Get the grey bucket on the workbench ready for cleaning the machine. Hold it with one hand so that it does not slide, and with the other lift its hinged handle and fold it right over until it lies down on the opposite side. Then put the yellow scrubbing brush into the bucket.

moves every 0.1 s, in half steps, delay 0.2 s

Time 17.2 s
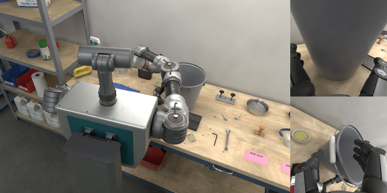C541 R537729593577550540562426473080t500450645i523548647m500548647r477548647e541676505 L553774571591504541541500409126t500600628i523399629m500400630r477401631e434727522

R509436447503496508500 L440456490502502504500t500499501r500501501
R511450433506494514500 L432456499503504511500t500497503i500505503m500505503r500505503
R511466419508490521500 L424458511505504515500t500495504i500505503m500505503r500505503
R509478409509488525500 L419462522506504520500t500495505i500505503m500505503r500504503
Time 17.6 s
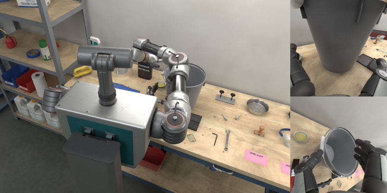C541 R537713585574551543565429473084t500448645i523551647m500550647r477550647e552662503 L541765568591506541541501409126t500602626i523399630m500399629r477399629e414728525

R509486404509486528500 L413464528506504525500t500495505i500505503m500505503r500505503
R507488405509486528500 L407464531508504527500t500492506i500505503m500505503r500509505
R506490415509488525500 L407464531509504528500i500505503m500505503r500509506
R504494432505492521500 L407466531508502530500t500491507i500507505m500507505r500505503e423468491
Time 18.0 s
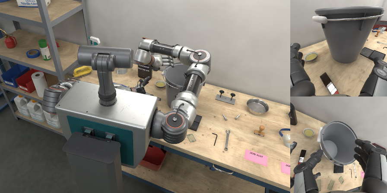C541 R538708565559560554579444476084t500448645i523551647m500550647r477550647e575654495 L522757572590519540538511408126t500597630i523405633m500405633r477404633e393722527

R503496453503494514500 L407468531508498530500t500491507i500509507m500510507r500506504e429476485
R502498472502496510500 L408470534508496530500t500490507i500509506m500509506r500506504
L408468539508494530500t500494504i500507504
R500502497 L410472539505492530500t500494503i500507504m500505503r500507504
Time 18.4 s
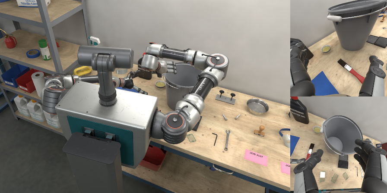C541 R539706550545564562588458480084t500448645i523551647m500550647r477550647e590654486 L501750578584535541533525409126t500589637i523412638m500412638r477413638e376714526

L411474542505490530500t500496503i500505503m500505503r500505503
L411474545504488528500t500493504i500508504m500508504r500508504
L412476546504488528500t500491504i500505503m500504503r500505503
L414476548504486525500t500493503i500508502m500507503r500507503
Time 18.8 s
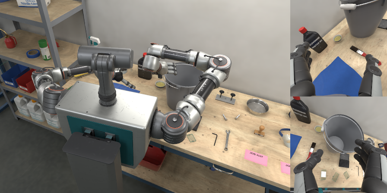C541 R539706548543565563590460481084t500448645i523551647m500550647r477550647e592654484 L480744587572550548532537413126t500582641i523421644m500420643r477420643e364703524

L414476548502484524500t500492501i500504501m500504501r500508501
L414476548499482524500t500494500i500506500m500508501r500506501
L415476549499482524500t500494500i500505500r500506500
L416474547499482521500t500495500i500505500m500505500r500505500
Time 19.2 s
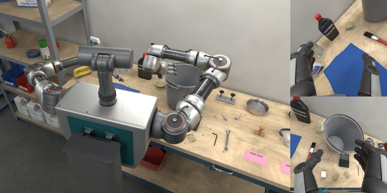C541 R539706548543565562590460481084t500448645i523551647m500550647r477550647e592654484 L460739597556562556532546417126t500573645i523429647m500427647r477428646e357694522

L413474545498480520500t500497500i500505500m500504500r500505500
L412474543498478520500t500495500i500505500m500504500r500505500e489466497
L412474543496476518500t500498500i500505500m500504500r500505500
L412472541495476517500t500495500i500505500m500504500r500505500
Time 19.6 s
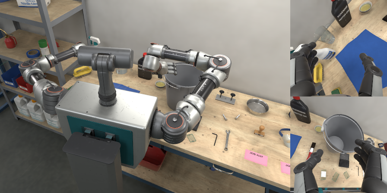C541 R539706548543565562590460481084t500448645i523551647m500550647r477550647e592654484 L440733608536570561536550421115t500567645i523435647m500434647r477435647e354688521

L412472535493476516500t500493500i500505500m500504500r500505500
L409472532492474514500t500490500i500505500m500507500r500505500
L407472528489474514500i500505500m500504500r500505500
L407470525488474513500t500493500i500505500m500507500r500505500
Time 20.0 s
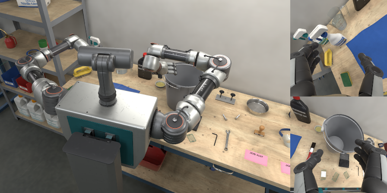C541 R539706548543565562590460481084t500448645i523551647m500550647r477550647e592654484 L420727616516576563543552427105t500562645i523441647m500439647r477441647e352682521

L406470518488472510500t500494500i500505500m500504500r500505500
L410472511488472510500t500493500i500505500m500507500r500505500
L420474506488474510500i500505500m500504500r500505500
L434478506489478506500t500495500i500505500m500504500r500505500
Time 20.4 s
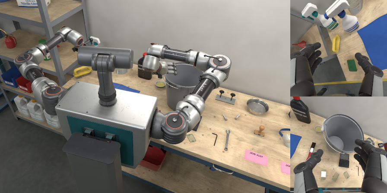C541 R539706548543565562590460481084t500448645i523551647m500550647r477550647e592654484 L398721622497582557553550432090t500554645i523447647m500446647r477447646e352678521

L453484503492484503500t500501500i500505500m500504500r500505500
L472492501494490503500t500500499m500504500
Lt500499499m500504500
Lt500501500m500500499
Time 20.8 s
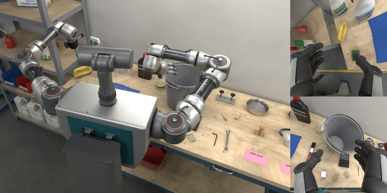C541 R539706548543565562590460481084t500448645i523551647m500550647r477550647e592654484 L383716622484586548562547437080t500549645i523452647m500451647r477453646e353675521

L500500500t500497500i500503500m500502500r500503500
Lt500498500i500501500m500501500r500500501
Lt500496500i500502500m500503500r500502500 B500502499
Lt500499500i500499500m500501500r500499500 B502511493
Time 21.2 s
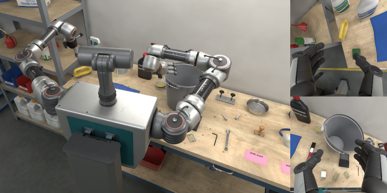C541 R539706548543565562590460481084t500448645i523551647m500550647r477550647e592654484 L381716622483586547563547438077t500549645i523455647m500454646r477455646e353674522

B504526485
Lm500499500 B504541477
B505550472
B506553470
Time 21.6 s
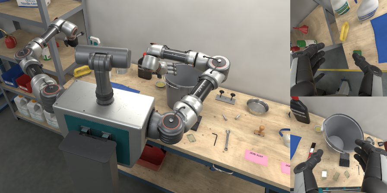C541 R538706548544566561589461478084t500448645i523551647m500550647r477550647e588654484 L383715627484586548560547436074t500547645i523455647m500455646r477455647e350674527

B504549472
B501539477
B500524485
hold
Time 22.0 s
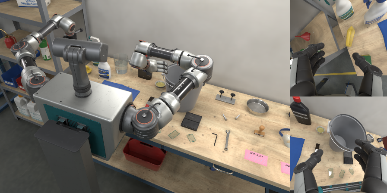C541 R526706552550565557586459470084t500448645i523551647m500550647r477550647e573654482 L378717645489587549555546430075t500547645i523455647m500455646r477455647e340674545

hold
hold
hold
hold
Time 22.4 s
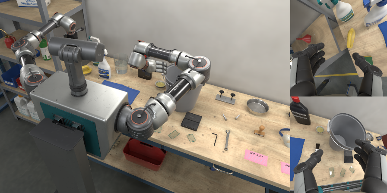C541 R526706551551565556586460468084t500448645i523551647m500550647r477550647e569654481 L380715646489586549553547430075t500547645i523455647m500455646r477455647e338674550

hold
hold
hold
hold
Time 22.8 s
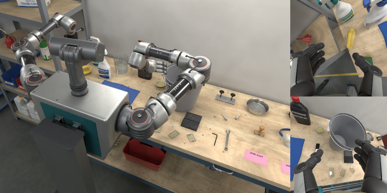C541 R525706551551565556586460469084t500448645i523551647m500550647r477550647e569654481 L379716646489586549554547430075t500547645i523455647m500455646r477455647e338674550

hold
L500512503
L497528506
L499546510
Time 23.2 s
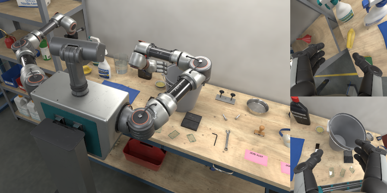C541 R526706551551565556586460468084t500448645i523551647m500550647r477550647e569654481 L380716646489586549553547430075t500547645i523455647m500455646r477455647e338674550

L503562511
L505578513
L502590516
L502594518
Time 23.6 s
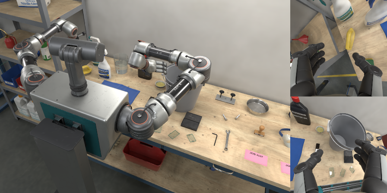C541 R526706551551565556586460468084t500448645i523551647m500550647r477550647e569654481 L380727648489586549554547430075t500547645i523455647m500455646r477455647e339678551

L500592517500502500500
L502584513
L503570511
L503548508
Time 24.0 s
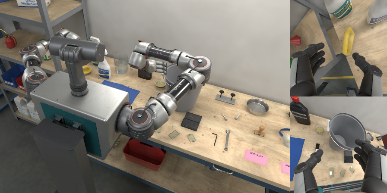C541 R526706551551565556586460468084t500448645i523551647m500550647r477550647e569654481 L380748652489587549553546429075t500547645i523455647m500455646r477455647e344686553

L500530506501500501500
L501514501
L500504500
hold
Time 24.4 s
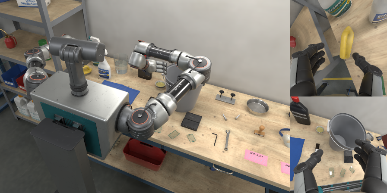C541 R526706551551565556586460468084t500448645i523551647m500550647r477550647e569654481 L381758654489587549553547429075t500547645i523455647m500455646r477455647e348691554

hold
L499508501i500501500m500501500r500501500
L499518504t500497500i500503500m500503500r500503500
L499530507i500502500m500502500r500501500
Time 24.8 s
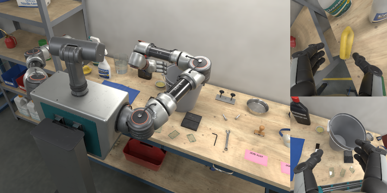C541 R526706551551565556586460468084t500448645i523551647m500550647r477550647e569654481 L381758654489586549553547429075t500547645i523455647m500455646r477455647e348691554

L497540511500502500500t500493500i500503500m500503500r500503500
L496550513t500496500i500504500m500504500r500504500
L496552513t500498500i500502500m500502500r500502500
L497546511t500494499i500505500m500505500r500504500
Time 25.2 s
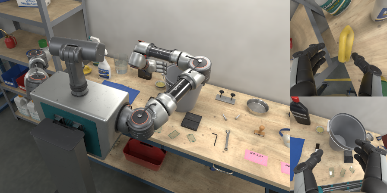C541 R526706551551565556586460468084t500448645i523551647m500550647r477550647e569654481 L380766656489587549552547429068t500543645i523457647m500457646r477457647e351694554

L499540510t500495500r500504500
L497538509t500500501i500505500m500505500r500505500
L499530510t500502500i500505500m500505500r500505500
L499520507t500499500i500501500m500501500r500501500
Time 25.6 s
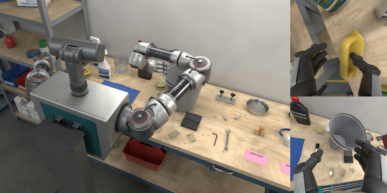C541 R526706551551565556586460468084t500448645i523551647m500550647r477550647e569654481 L380776658489587549552547428059t500539645i523462647m500462647r477461647e357699555

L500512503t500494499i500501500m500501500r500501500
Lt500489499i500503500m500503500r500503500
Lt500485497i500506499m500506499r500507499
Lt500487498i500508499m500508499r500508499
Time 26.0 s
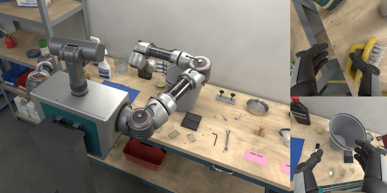C541 R526706551551565556586460468084t500448645i523551647m500550647r477550647e569654481 L379780659489587549552547429055t500537645i523465647m500464647r477464647e361702556

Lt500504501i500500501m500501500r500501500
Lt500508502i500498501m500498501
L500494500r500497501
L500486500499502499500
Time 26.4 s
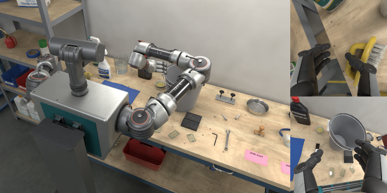C541 R526706551551565556586460468084t500448645i523551647m500550647r477550647e569654481 L379780659489586549552547429041t500528644i523469647m500470646r477470646e361702556

L501476496494502497500t500503500i500498500m500498500r500498500
L501470490490502496500t500503500i500497500m500498500r500498500
L504468482487502493500t500506500i500494500m500494500r500494500
L508472469481504491500t500502500i500498500m500498500r500498500
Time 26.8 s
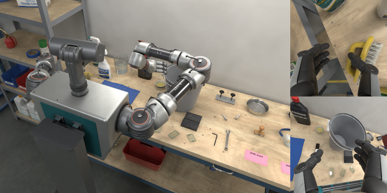C541 R526706551551565556586460468084t500448645i523551647m500550647r477550647e569654481 L380776659491588547552544427050t500535645i523467647m500467647r477467647e360701556

L509484456474506489500t500507500i500493500m500493500r500493500
L510498449471506489500t500502500i500498500m500498500r500498500
L509516453474504489500t500508500i500493500m500493500r500493500
L509530459477504489500t500502500i500498500m500498500r500498500
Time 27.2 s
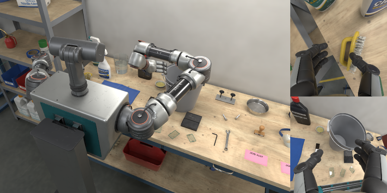C541 R526706551551565556586460468084t500448645i523551647m500550647r477550647e569654481 L381771650499594533552529419060t500539645i523462647m500462647r477462647e355698555

L508538469480504492500t500507500i500494500m500494500r500494500
L504542479487502496500t500502500i500498500m500498500r500498500
L503540489494500497500
L503538494t500497500i500503500m500503500r500503500
